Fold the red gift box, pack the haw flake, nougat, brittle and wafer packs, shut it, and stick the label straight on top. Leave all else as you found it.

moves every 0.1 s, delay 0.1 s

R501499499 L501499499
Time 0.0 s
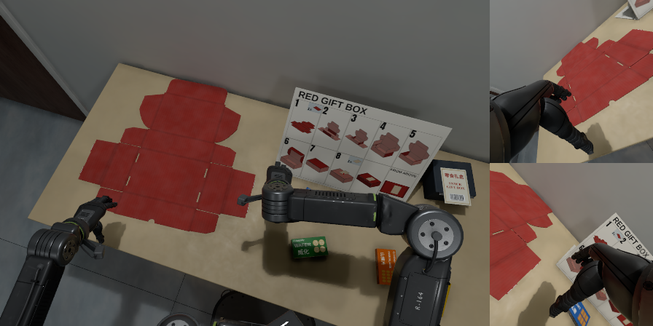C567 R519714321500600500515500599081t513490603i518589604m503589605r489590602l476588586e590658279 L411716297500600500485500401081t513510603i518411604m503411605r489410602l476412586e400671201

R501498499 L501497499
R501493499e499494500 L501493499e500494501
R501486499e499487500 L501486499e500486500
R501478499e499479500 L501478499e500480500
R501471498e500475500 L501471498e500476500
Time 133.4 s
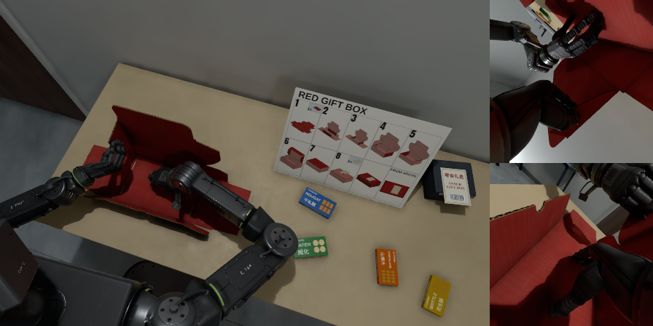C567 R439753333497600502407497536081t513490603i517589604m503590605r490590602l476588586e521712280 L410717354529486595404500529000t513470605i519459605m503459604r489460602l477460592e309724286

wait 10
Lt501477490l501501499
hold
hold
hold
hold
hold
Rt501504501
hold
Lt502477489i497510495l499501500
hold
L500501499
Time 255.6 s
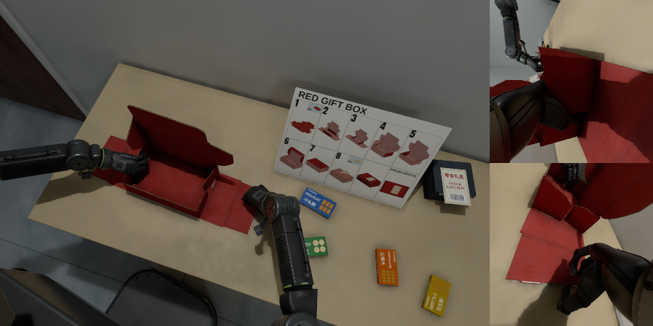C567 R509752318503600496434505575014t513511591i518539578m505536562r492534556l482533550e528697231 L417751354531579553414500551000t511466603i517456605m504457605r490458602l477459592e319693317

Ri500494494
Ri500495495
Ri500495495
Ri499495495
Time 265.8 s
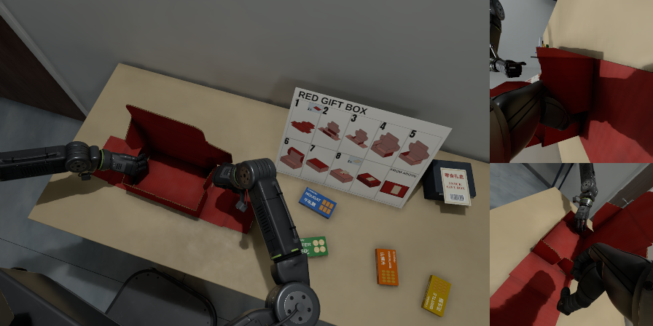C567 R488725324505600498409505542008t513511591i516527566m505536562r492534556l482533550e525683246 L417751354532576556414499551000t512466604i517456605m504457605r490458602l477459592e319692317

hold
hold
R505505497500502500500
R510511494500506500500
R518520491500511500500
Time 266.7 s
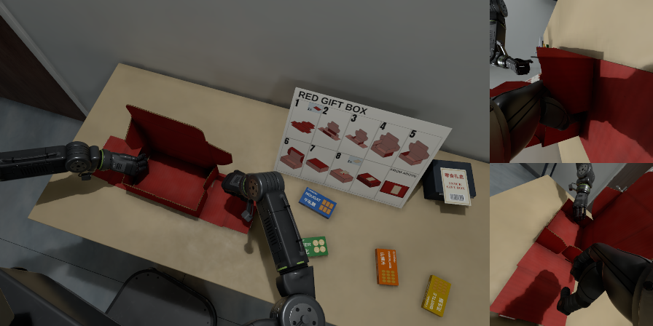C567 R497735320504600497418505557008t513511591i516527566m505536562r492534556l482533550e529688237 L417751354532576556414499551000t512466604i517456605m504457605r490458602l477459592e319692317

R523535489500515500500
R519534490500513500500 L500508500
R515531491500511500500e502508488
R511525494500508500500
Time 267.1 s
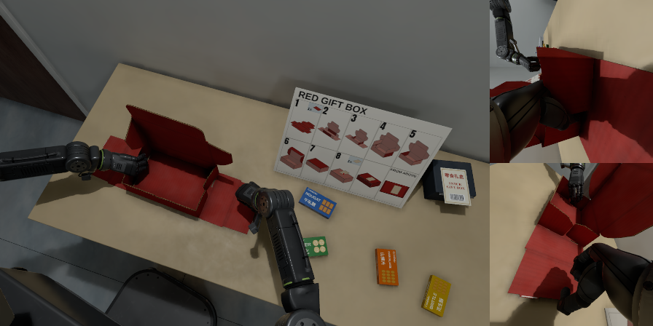C567 R504746316503600496429505571008t513511591i516527566m505536562r492534556l482533550e530692230 L417751354532576556414499551000t512466604i517456605m504457605r490458602l477459592e319692317

R508518496500506500500
R504511498 L499508500
hold
hold
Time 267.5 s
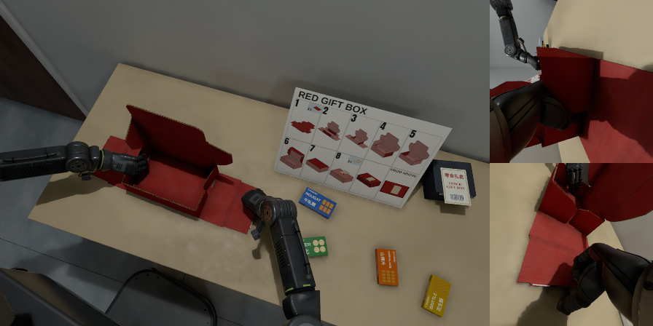C567 R507752315503600496434505575008t513511591i516527566m505536562r492534556l482533550e530693229 L417751354532576556414499551000t512466604i517456605m504457605r490458602l477459592e319693317

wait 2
R500500500
R500502501
R499505501
R499507501
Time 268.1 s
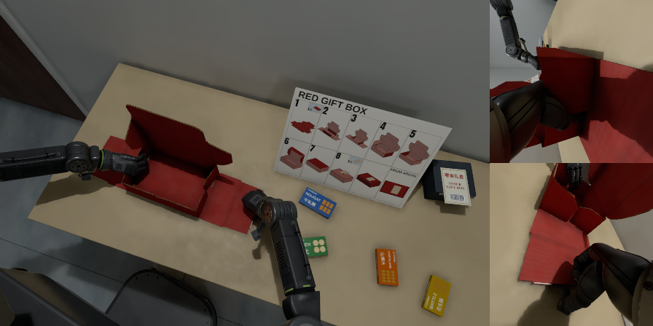C567 R507753315503600496434505575008t513511591i516527566m505536562r492534556l482533550e530693229 L417751354532576556414499551000t512466604i517456605m504457605r490458602l477459592e319693317

R499509501
R499509501
R498509501
R499508501
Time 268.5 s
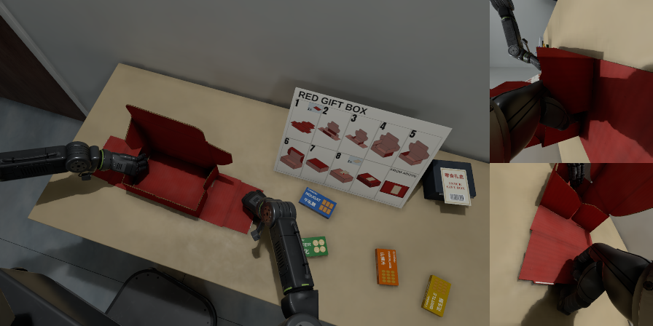C567 R507756315503600496434505575008t513511591i516527566m505536562r492534556l482533550e529695230 L417751354532576556414499551000t512466603i517456605m504457605r490458602l477459592e319693317

R499507501
R499506500
R499505500
R499503500
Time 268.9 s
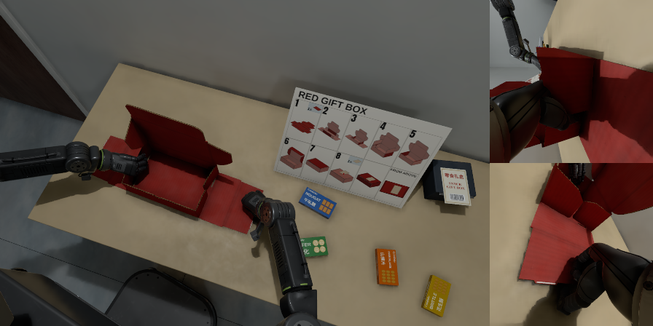C567 R507757315504600496434506575008t513511591i516527566m505536562r492534556l482533550e529695230 L417751354533576556414499551000t512466604i517456605m504457605r490458602l477459592e319693317

R499502501
hold
R499501500
R499501500
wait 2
R498500500
R497501501
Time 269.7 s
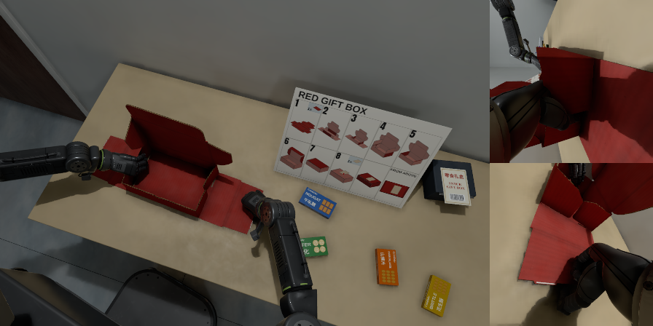C567 R507757315503600496434505575008t513511591i516527566m505536562r492534556l482533550e529695230 L417751354532576556414499551000t512466603i517456605m504457605r490458602l477459592e319693317

R496501501
R496501502
R496501501
R496501502
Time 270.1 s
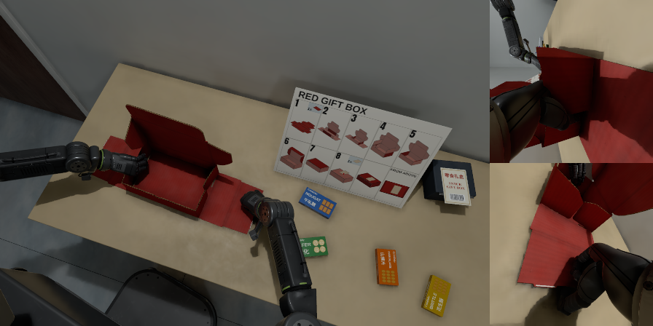C567 R506757316503600496434505575008t513511591i516527566m505536562r492534556l482533550e529695231 L417751354532576556414499551000t512466603i517456605m504457605r490458602l477459592e319693317

R496501501
R495501502
hold
hold
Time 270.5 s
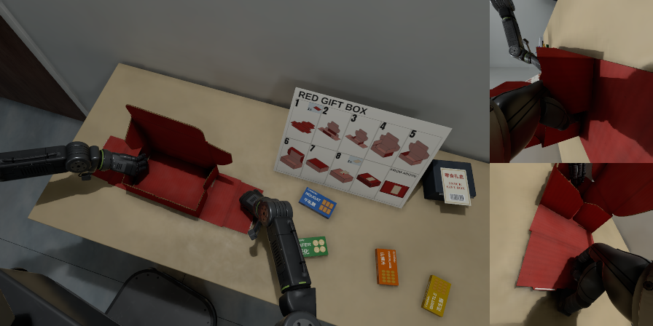C567 R505757316503600496434505575009t512510591i516527566m505536562r492534556l482533550e529695231 L417751354532576556414499551000t512466604i517456605m504457605r490458602l477459592e319693317

R497501501
R497500501
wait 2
R498499501
R497498501
R497496501
R497493501
R496490501
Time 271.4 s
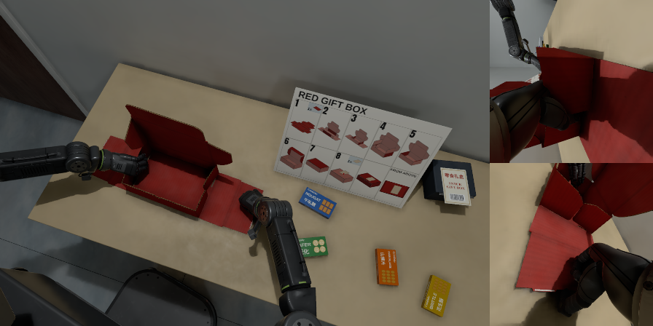C567 R505756316503600496434505575009t511510591i516527566m505536562r492534556l482533550e529695231 L417751354532576556414499551000t512466604i517456605m504457605r490458602l477460592e319693317

R496487501
R495484502
R494481502
R491477503
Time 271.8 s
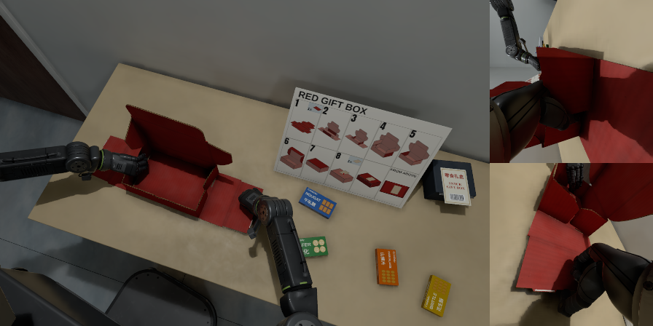C567 R504752316503600496434505575010t511509591i516527566m505536562r492534556l482533550e529693231 L417751354532576556414499551000t512466604i517456605m504457605r490458602l477460592e319693317

R489475504
R486474505
R484473506
R482473507
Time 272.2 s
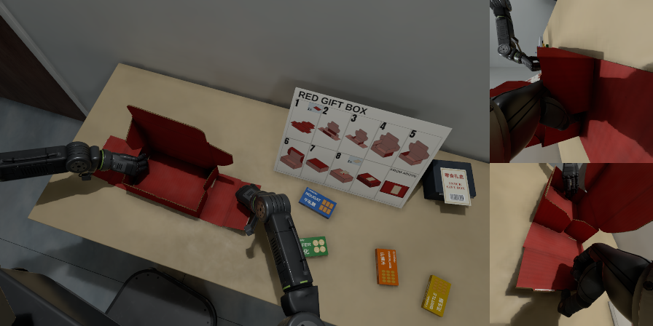C567 R502744317503600496434505575010t511509591i516527566m505536562r492534556l482533550e530690232 L417751354532576556414499551000t512466604i517456605m504457605r490458602l477459592e319693317

R480474508
R479475509
R478477509
R479478508e498489513
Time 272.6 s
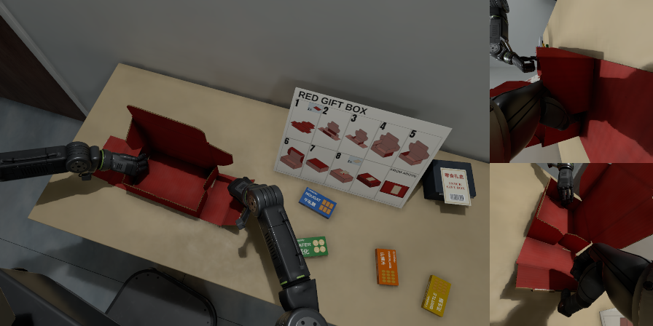C567 R496736320503600496434505575009t512510591i516527566m505536562r492534556l482533550e529688235 L417751354532576556414499551000t512466604i517456605m504457605r490458602l477459592e319693317

R479480508
R480483508
R482485507
R484488506
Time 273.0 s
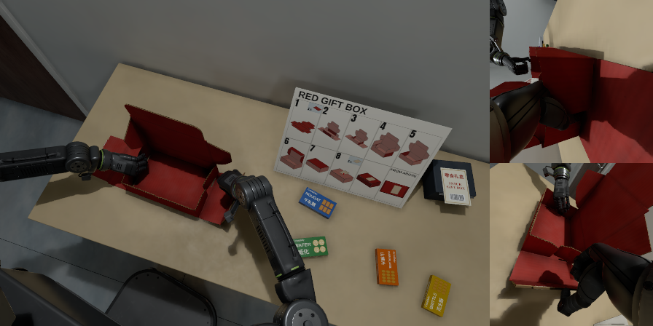C567 R489729322503600496434505575009t512510591i516527566m505536562r492534556l482533550e528684239 L417751354533576556414499551000t512466603i517456605m504457605r490458602l477460592e319693317

R485490505
R488493504
R490495504
hold
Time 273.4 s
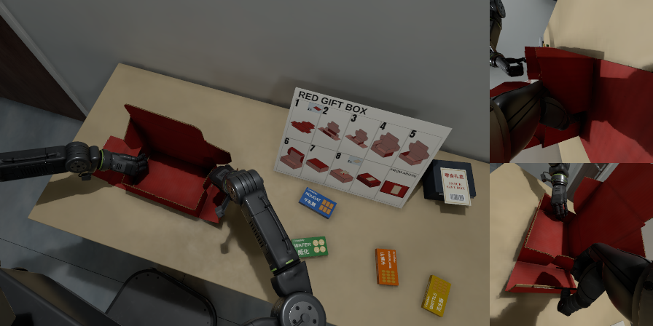C567 R484726324503600496434505575008t512511591i516527566m505536562r492534556l482533550e527684242 L417751354533576556414499551000t512466603i517456605m504457605r490459602l477460592e319693317

R497498501
hold
hold
R499500500
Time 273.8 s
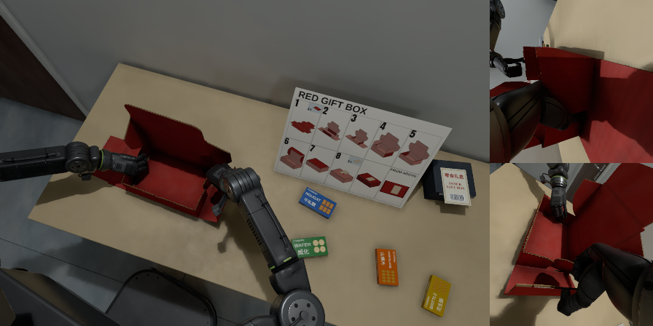C567 R483725324503600496434505575008t512511591i516527566m505536562r492534556l482533550e527683242 L417751354533576556414499551000t512466603i517456605m504457605r490459602l477460592e319693316

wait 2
R498500501
R496499502
R494498502
R493497503
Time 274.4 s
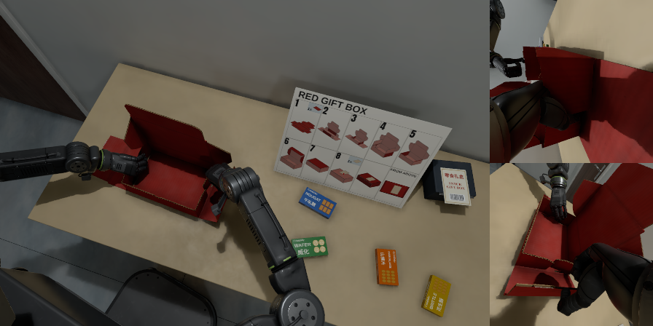C567 R483725325503600496434505575008t512511591i516527566m505536562r492534556l482533550e527683243 L417751354533576556414499551000t512466603i517456605m504457605r490459602l477460592e319693317

R492497503
R492497503
R492497503
R493497502
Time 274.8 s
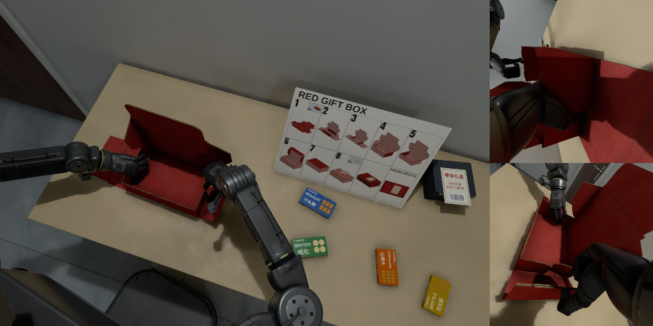C567 R480724326503600496434505575008t512511591i516527566m505536562r492534556l482533550e526683245 L417751354533576556414499551000t512466603i517456605m504457605r490458602l477460592e319693317

R494498502
R494498502
R495499502
R495499502
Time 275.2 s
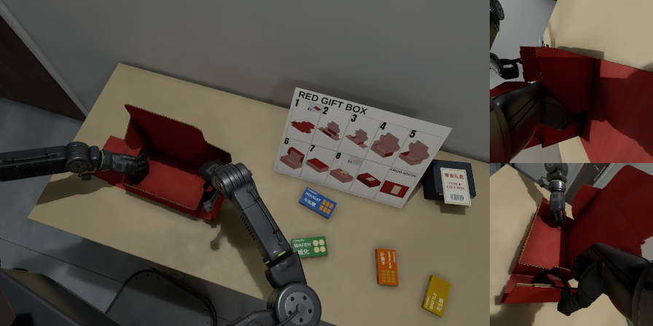C567 R478723326503600496434505575008t512511591i516527566m505536562r492534556l482533550e526683246 L417751354533576556414499551000t512466603i517456605m504457605r490459602l477460592e319693317

R495499502
R495499502
hold
hold
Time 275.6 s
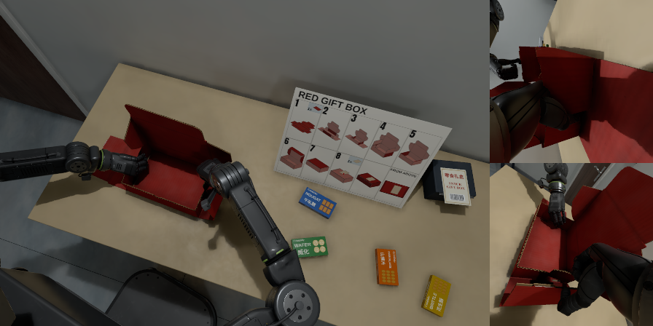C567 R477723327503600496434505575008t512511591i516527566m505536562r492534556l482533550e525683247 L417751354533576556414499551000t512466603i517456605m504457605r490458602l477460592e319693317

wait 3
R497500501
R495500502
R492499503
R490499504
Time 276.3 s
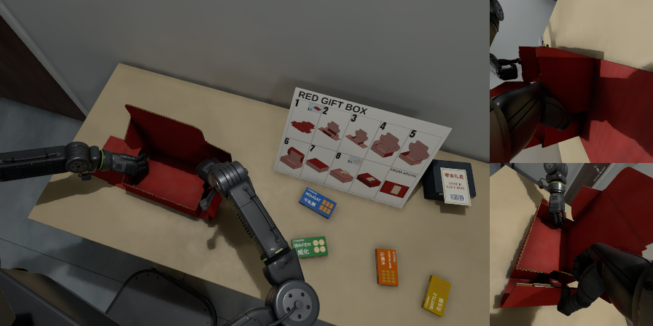C567 R476723327503600496434505575008t512511591i516527566m505536562r492534556l482533550e525683248 L417751354532576556414499551000t512466603i517456605m504457605r490458602l477460592e319693317

R487499505
R485499506
R484500506
R483500506
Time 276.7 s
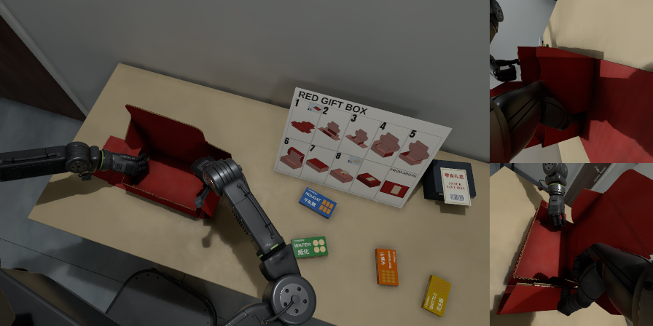C567 R472722329503600496434505575008t512511591i516527566m505536562r492534556l482533550e523682251 L417751354532576556414499551000t512466603i517456605m504457605r490458602l477460592e319693317

R484501506
R483501506e492497512
R484503506
R484503506
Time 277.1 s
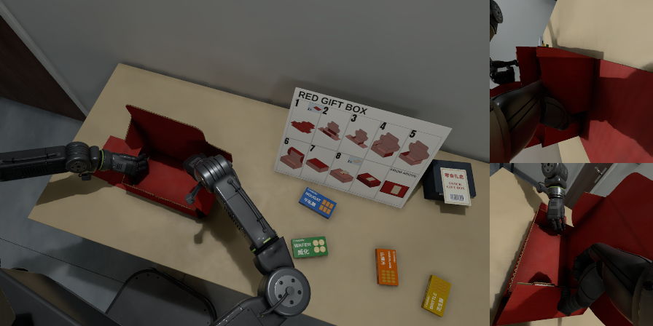C567 R466722331503600495434505575008t512511591i516527566m505536562r492534556l482533550e520682254 L417751354532576556414499551000t512466603i517456605m504457605r490458602l477460592e319693317

R484505506
R484505506
R484505506
R486505506
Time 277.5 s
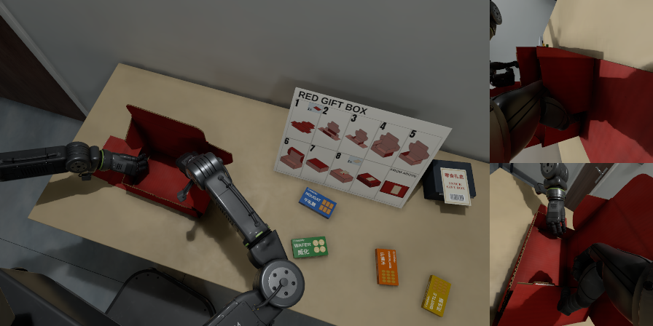C567 R461724333503600495434505575008t512511591i516527566m505536562r492534556l482533550e517683258 L417751354532576556414499551000t512466603i517456605m504457605r490458602l477460592e319693317

R487505505
R489506504
R490505503
R493504503
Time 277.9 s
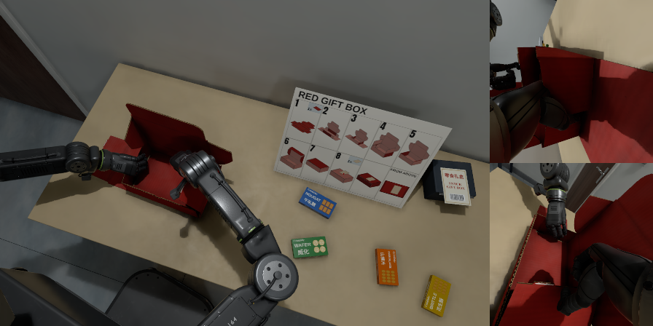C567 R457726334503600496434505575008t512511591i516527566m505536562r492534556l482533550e515684260 L417751354532576556414499551000t512466603i517456605m504457605r490458602l477460592e319693317

R495503502
hold
hold
hold
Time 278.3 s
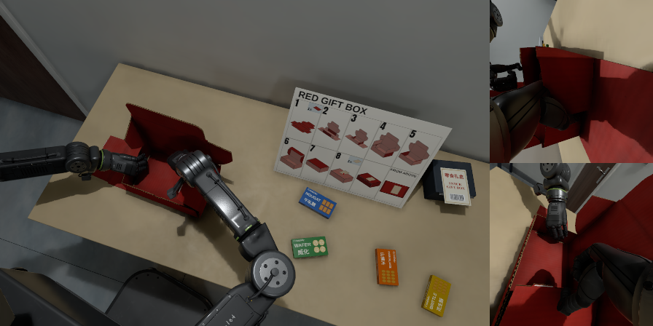C567 R455726335503600496434505575008t512511591i516527566m505536562r492534556l482533550e514684261 L417751354532576556414499551000t512466603i517456605m504457605r490458602l477460592e319693317

hold
R501501499
R502502499
R503503498
R504504498
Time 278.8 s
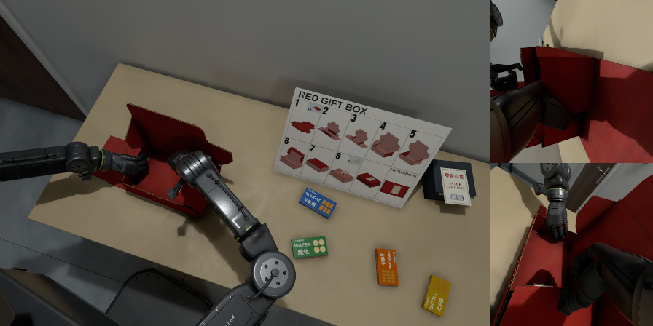C567 R456727335503600496434505575008t513511591i516527566m505536562r492534556l482533550e515684261 L417751354532576556414499551000t512466603i517456605m504457605r490458602l477460592e319693317

R505504497501497501500
R506504497503495502500
R505504496504491504500
R505504496506489505500
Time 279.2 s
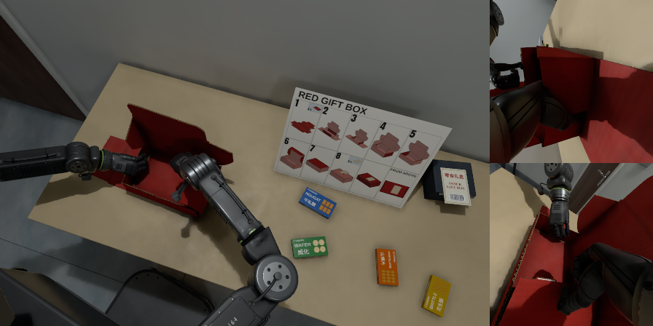C567 R458728334501600498430502572008t513511591i516527566m505536562r492534556l482533550e516686258 L417751354532576556414499551000t512466603i517456605m504457605r490458602l477459592e319693317

R504504495506486506500
R504504495507485507500
R504504495506485508500
R505504495506485509500
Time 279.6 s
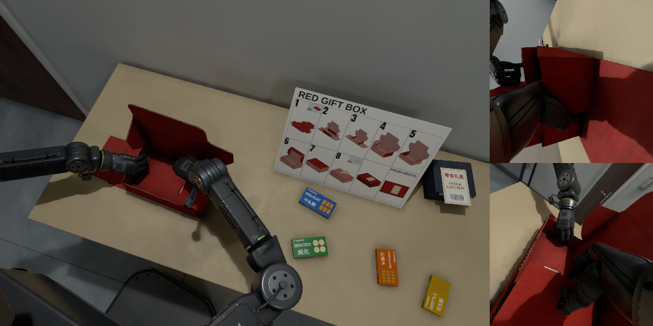C567 R459729332493600505420491559008t513511591i516527566m505536562r492534556l482533550e518690254 L417751354532576556414499551000t512466603i517456605m504457605r490458602l477459592e319693317

R505504495505486508500
R505504495505486508500
R504503495504488507500
R503504496503490506500
